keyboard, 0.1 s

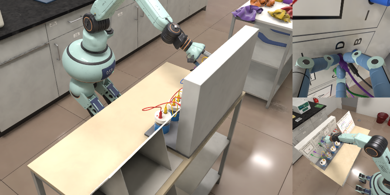R 331 725 1179, 82 48 -31, -22 76 61, 12, tips 0 -12 143, 13 5 144, -14 8 145. Base. Camera 984, 1 61 79, 100 -2 0

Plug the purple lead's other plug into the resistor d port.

> a2 w1 z6
